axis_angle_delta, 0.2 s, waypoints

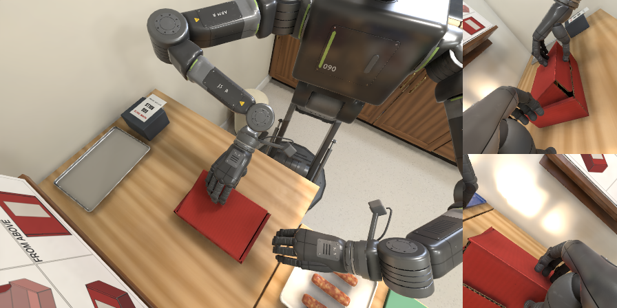R 498 -152 971, 35 -5 -94, 93 -12 35, 44, tips 15 16 124, 21 74 125, 4 76 126, -13 72 121, -27 72 109. L 537 50 971, 6 -26 -96, -22 94 -26, 50, tips 15 -15 124, 21 -80 125, 4 -80 125, -12 -80 122, -27 -82 109. Base. Camera 656 -51 1539, -42 -23 -88, -46 89 -1

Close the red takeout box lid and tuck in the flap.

right position: -0.3 0.0 -0.6; rotation: -0.15 -0.98 -0.12 1.3; gripper: 2.9; thumb: 0.0 0.7 -0.1; index: 0.0 -0.2 0.0; middle: 0.0 -0.4 -0.1; ring: 0.0 -0.1 -0.1; little: 0.0 0.0 0.0
left position: 0.0 0.0 0.0; middle: 0.0 0.0 0.0; ring: 0.0 -0.1 0.0
base: 0.0 0.0 0.0
